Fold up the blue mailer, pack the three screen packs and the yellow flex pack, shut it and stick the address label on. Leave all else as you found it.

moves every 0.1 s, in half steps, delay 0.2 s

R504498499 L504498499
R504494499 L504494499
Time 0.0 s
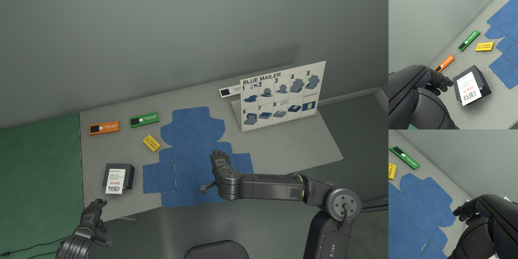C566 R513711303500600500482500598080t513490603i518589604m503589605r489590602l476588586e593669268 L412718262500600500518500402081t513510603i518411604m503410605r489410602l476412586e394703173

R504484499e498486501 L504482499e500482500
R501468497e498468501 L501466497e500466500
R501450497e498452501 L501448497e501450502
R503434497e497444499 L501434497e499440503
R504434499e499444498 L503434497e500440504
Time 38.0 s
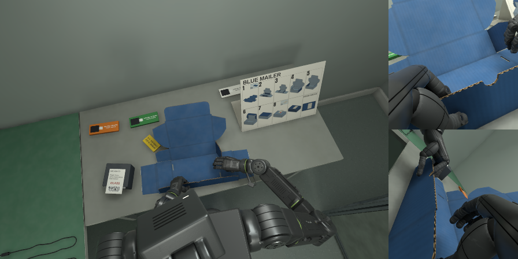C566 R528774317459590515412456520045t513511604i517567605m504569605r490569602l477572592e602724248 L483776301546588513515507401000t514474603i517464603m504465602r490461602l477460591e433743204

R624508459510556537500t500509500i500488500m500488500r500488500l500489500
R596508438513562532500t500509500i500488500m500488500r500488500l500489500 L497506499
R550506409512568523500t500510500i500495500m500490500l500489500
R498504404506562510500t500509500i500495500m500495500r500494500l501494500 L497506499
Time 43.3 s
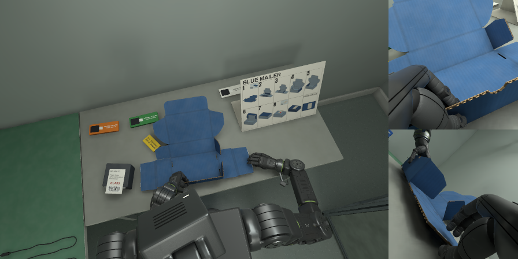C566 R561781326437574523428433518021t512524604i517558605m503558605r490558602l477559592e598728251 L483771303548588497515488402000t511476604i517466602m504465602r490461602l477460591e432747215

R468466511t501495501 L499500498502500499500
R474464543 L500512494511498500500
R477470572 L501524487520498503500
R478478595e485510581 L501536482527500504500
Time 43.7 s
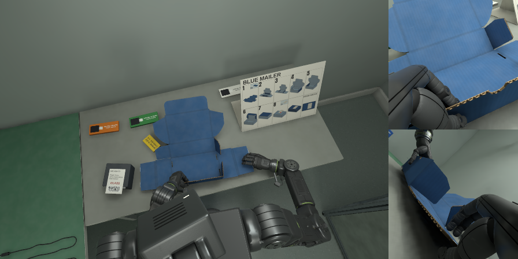C566 R554778327437574523428433518026t513519605i517558605m503558605r490558602l477560592e598728250 L483771303548588498515490402000t512476604i517466602m504465602r490461602l477460591e432746214

R478480597 L501538480530500505500
R485486571t500501500 L500528483523500504500
R490490539
Rt500502499
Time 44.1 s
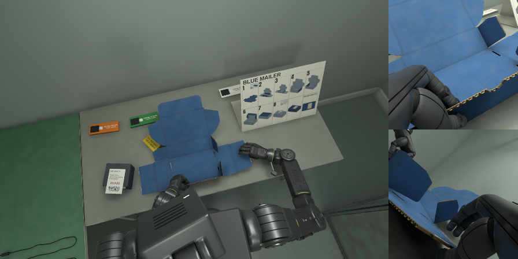C566 R551775341436574523428433518026t513519605i517558605m503558605r490558602l477560592e595730263 L483776301546588510516504401000t512475604i517466602m504465602r490461602l477460591e432744206

Rt500503499
hold
Rt500503500
hold
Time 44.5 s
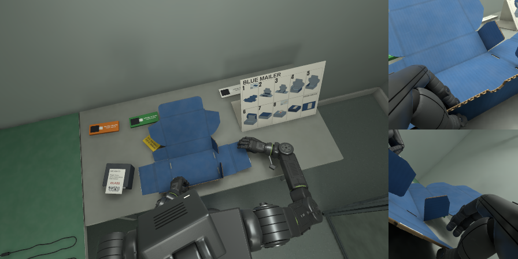C566 R550774344437574523428433518025t513520604i517558605m503558605r490558602l477560592e595730265 L484776301546588514516508402000t512476604i517466602m504465602r490461602l477460591e432743205

hold
R499498496
hold
hold
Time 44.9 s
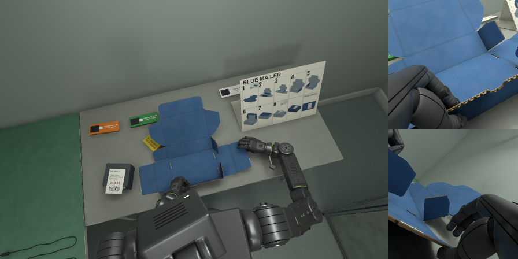C566 R550774344437574523428433518024t513521605i517558605m503558605r490558602l477560592e595730265 L484776301546588514516508402000t512476604i517466602m504465602r490461602l477460591e432743204

hold
R483482516480504510500t500498500i500503501m500503500r500503500l500503500 L497508499500498500500
R467468535461510522500t500492500i500509501m500509500r500509500l500509500 L497510503500496500500
R460460551448514532500t500484499i500514500m500514500r500511500l500514500 L495508509500494500500
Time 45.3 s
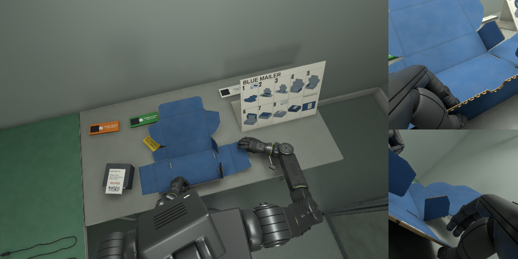C566 R550774344436574522429432520025t512521605i517558605m503558605r490559602l477560592e595730265 L484776301545588515516508402000t512476604i517466602m504465602r490461602l477460591e432743204

R462462556443514536500t501478499i500517500m500516500r500513500l501514499 L494508513498492501500
R468464560441514536500t501474498i500517500m500518500r500516500l501513497 L493508516498490501500e513504510
R472470559439514535500t502474495i500516499m500518500r500519500l500512495 L491506516498490501500e507506512
R476480553432518529500t502479493i500511498m500514499r500514500 L492506512498492501500t503470487i498513492m501508494e502504510
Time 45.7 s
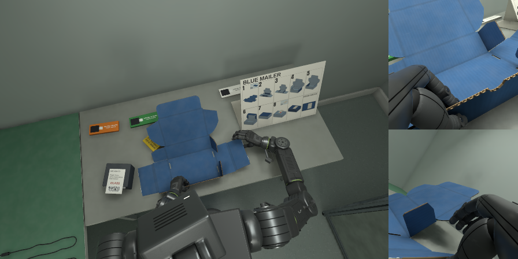C566 R544768352424564505445430546066t512498604i517577606m503576606r490574603l477577591e591731273 L483776302545588516520508402000t512476604i517467602m504466601r490461602l477460591e434743205

R479492545423520524500t502487494i500507498m500508499r500508499l499507497
R482502535418520520500t502495497m500503500r500504499l499504498
R483508528414520517500t502501500l500503498e505484524
R480514521412518512500t502505502e513480521
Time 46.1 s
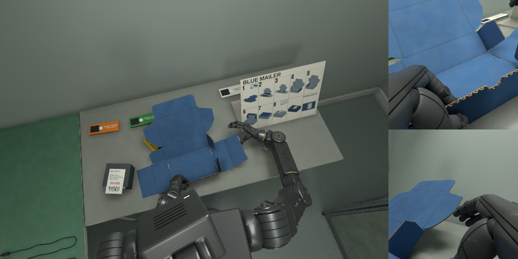C566 R540765360414550489460449576080t513476597i517589604m503590605r490588602l477586587e588730280 L483776304544588517523507403000t513476604i517466602m504466601r490461602l477460591e434744206

R477516513410516508500t502508504e515476522
R473518509411514503500t502509505e514474525
R472518505412512501500t501509505
R469518497417510497500t502509504
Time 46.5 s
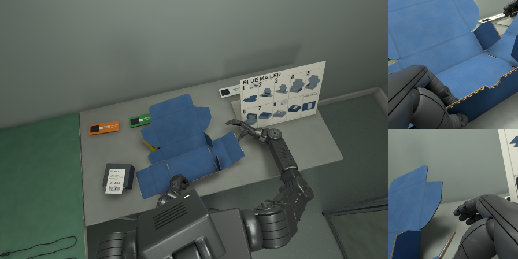C566 R537767362410535475470491595080t514482600i517589604m503590605r490590602l477586587e590727284 L483776304544588517523507403000t513476604i517466602m504466601r490461602l477460591e434744206

R468518489423508492500t503507503 L497506499
R462512485435504487500t502506502
R450504483444498488500
R434492479458486491500
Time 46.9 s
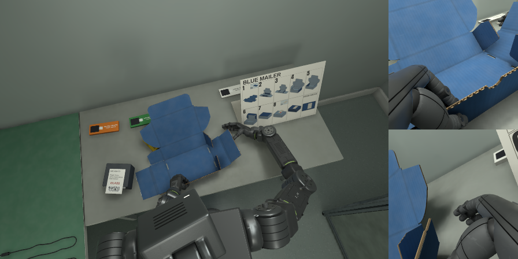C566 R532770361409524465474534591080t514490603i517589604m503590605r490590602l477586587e591723288 L483776304544588517523507403000t513476604i517466602m504466601r490461602l477460591e434744206

R418482477468476496500t501502500
R410480475480470499500 Lm501507495
R412482475488468503500t501500500
R439490481t501500500
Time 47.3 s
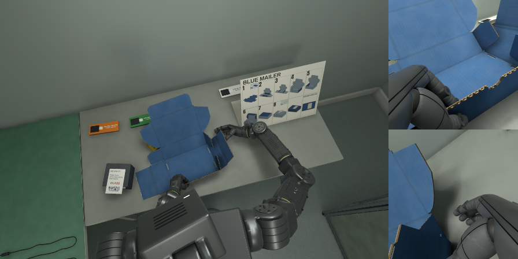C566 R520768357415518451467552578080t514492604i517589604m503590605r490590602l477586587e588721294 L483776304544588517523507403000t513476604i517466602m504466601r490461602l477460591e435744206

R465494488497488503500
Rt501501500
hold
hold
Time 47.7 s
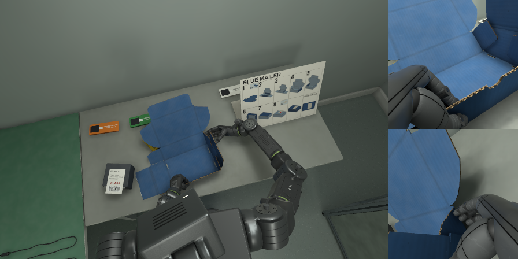C566 R513767355419515443458554573080t514491603i517589604m503590605r490590602l477586587e584722297 L483776304544588517523507403000t513476604i517466602m504466601r490461602l477460591e435744206

hold
Rt502501500
hold
Rt502501500
Rt502501500
Rt502502500
hold
hold
Lt501470487m501506496
Rt500501500
hold
hold
hold
Rt500501500
Rt499501500
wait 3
Rt499500500
hold
hold
Rt499501500
Rt498501500
hold
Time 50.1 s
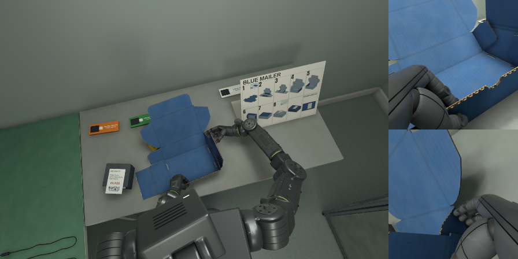C566 R513766355419515443458554573080t513493603i517589604m503590605r490590602l477587586e583722297 L483776304544588517523507403000t513476604i517466602m504466601r490461602l477460591e435744206

hold
hold
hold
hold
hold
hold
hold
hold
hold
hold
Lm501506497
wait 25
Lt500470486i498513492
Ri501506498m500510498r499509497l498505497
Rt500501500i502512494m500514495r498514494l497504498
Ri503509496m501514495r497513494l496504498
Ri502505497m501514494r498513493l497504497
Ri501506497m500513493r498512492l498504497
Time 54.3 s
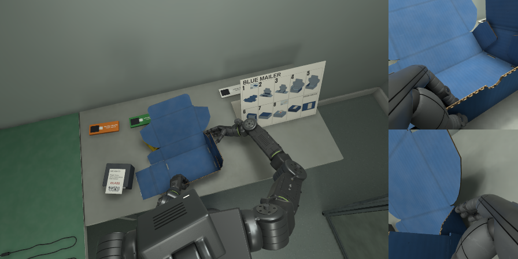C566 R513766355419515443458554573080t513494603i520597601m504604601r487603596l474591584e583722297 L483776304544588517523507403000t513476604i517466602m504466601r490461602l477460591e435744206

Rm500511494r499512491l498504497
Rm500509495r499510491l498504497
Ri501505497m500506497r499507494l498504497
Ri501505496m500505497l499504497
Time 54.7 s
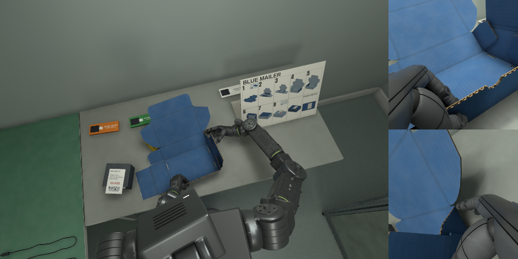C566 R513766355419515443458554573080t513493602i520601598m504617595r486616587l472595581e583722297 L483776304544588517523507403000t513476604i517466602m504466601r490461602l477460591e435744206

Ri501505496m500505496l499504496
Ri500505496
Rm500504497l499503496
Ri500505496
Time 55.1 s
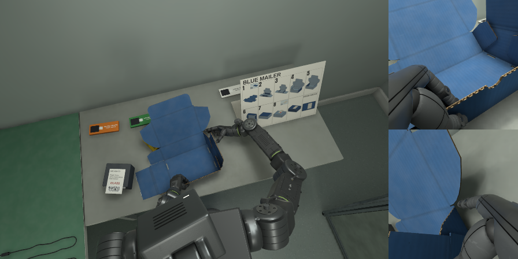C566 R513767355419515443458554573080t513494603i521605596m504623590r485620584l470599577e583722297 L483776304544588517523507403000t513476604i517466602m504466601r490461602l477460591e435744206

Ri501505496m500502498l499502498
Ri501505496m500502499
R490498497502494499500i501505496
R479498496503486501500i500505496
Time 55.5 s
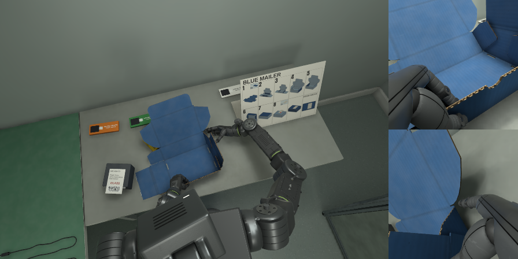C566 R513767355419515443458554573080t513494603i521607594m504626588r485620584l469602574e583722297 L483776304544588517523507403000t513476604i517466602m504466601r490461602l477460591e435744206

R467498494503478501500i500505496e468498528
R460498492503476503500i500505495e461498533
R467498492503480501500i501505495
R476498494503488501500i502504496
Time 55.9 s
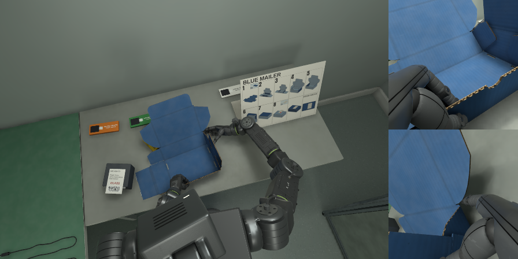C566 R508766354426515434449552569080t513494602i520613590m504627588r485620584l469602574e579722301 L482776304544588517523507403000t513475604i517466603m504466602r490461602l477460591e435744206

Ri503504496
R494498496i504504496
Ri504504495
Ri504504495
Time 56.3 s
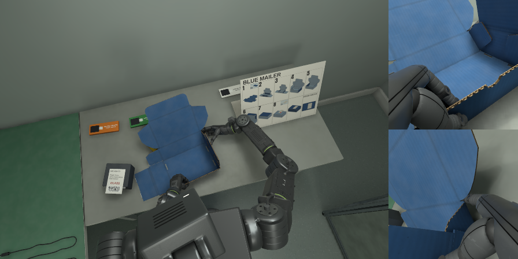C566 R507766353429515432447552567080t513494602i522616587m504627588r485620584l469602574e577722303 L482776304544588518524508403000t513475604i517465603m504466602r490461602l477460591e435744206

R497498497502498499500t501501501i502502497
R494498496503496501500t502500501i499500500
R489496494504494500500t500499500i499499501
R486496493504492500500t499499499 Lt500471487m501507495
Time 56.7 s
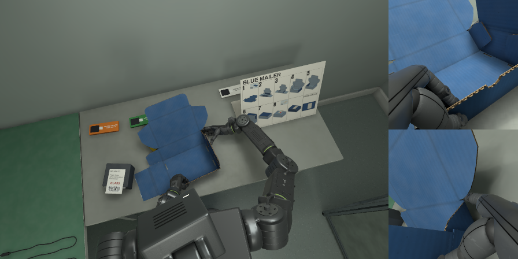C566 R506766353429516431446551567080t515493603i522617586m504627588r485620584l469602574e577722303 L482776304544588518524508403000t513475604i517465603m504466602r490461602l477460591e435744206

R487496490506494500500
R498496484507498501500
R507494475507502501500t501499501i499492507m500488510r502491508l503496504
R518494469505506502500t500498501i497485511m500478514r503484512l504495506
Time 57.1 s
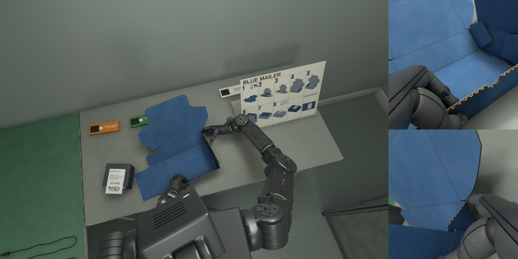C566 R505766352431517429444550566080t514492602i522615588m504627588r485620584l469602574e576722303 L482777304544588518524508403000t513475604i517465603m504466601r490461602l477460591e435744206

R521494466505510502500t500497501i497482512r502484512
R525496466505514502500t501498501i497482511m500488506l502496503
R528496467505516502500t500499501i498487507l501497503
R529498469503518503500i499491505
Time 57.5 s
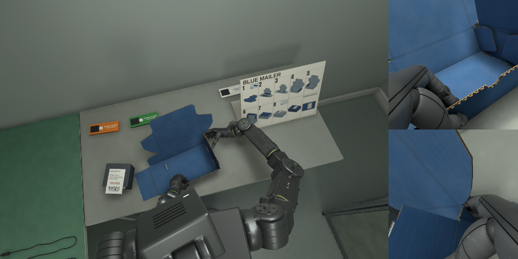C566 R508765348428519433447547571080t514489603i519599599m504606602r488604597l473595581e584722297 L482777304544588518524508403000t513475604i517465603m504466601r490461602l477460591e435744206

R527498472503518501500t498501500
R520498481t497501500i500499500r500499500
Rt498501500i500501499
Rt499502501i500503499
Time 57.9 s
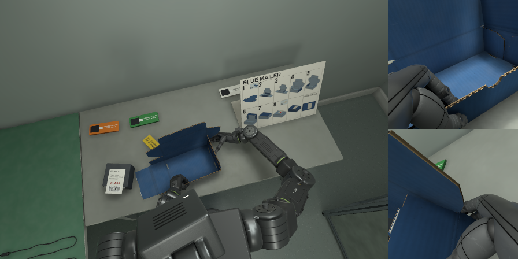C566 R513765343421519441454545577080t512489603i519592603m504605603r488603597l474594582e592721290 L483776304544588517523507403000t513475604i517466603m504466601r490461602l477460591e435744206

Rt499503501i500504499r500498501
Ri500504498r500497502
Rt500501500i500500499m500496501r501493504l501498501
R497500497500502500500t500501500i499489504m500485503r501487505l502495503 L498504501
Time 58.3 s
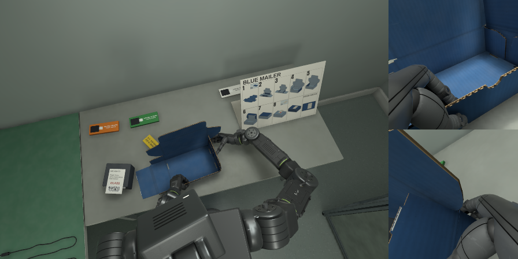C566 R513765343421519442454545577080t512491603i519597601m504605603r488604596l474594582e592721289 L483776304544588517523507403000t513475604i517466602m504466601r490461602l477460591e434744206

R496500495502502499500t501501501i498488505r501484506 L498500501
R495500493504502499500i498489504m500488502r501484505l502497502 L498498501
R493500494504502499500i499494502m500493500r500483504
R493498494t502504501m499495500r500483503l501499501
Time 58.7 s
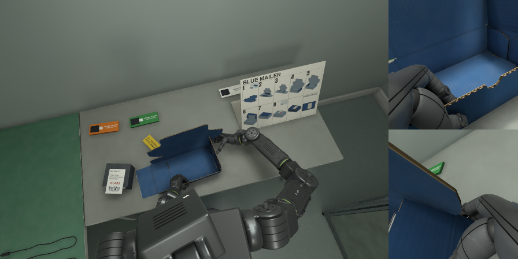C566 R513765343420520443455544578080t512489603i517585606m504591605r490595600l476589585e593721289 L483776304544588517523507403000t512475604i517466602m504466601r490461602l477460591e434744206

R493498494i500501500m499496500r500484503l500498501
R493498494500500500500t501506502i500503499m500499500r500492502 L498502501
Rt501510503i500502499m500499500r500497502 L498506501
Rt501508503r500498501 L498508501
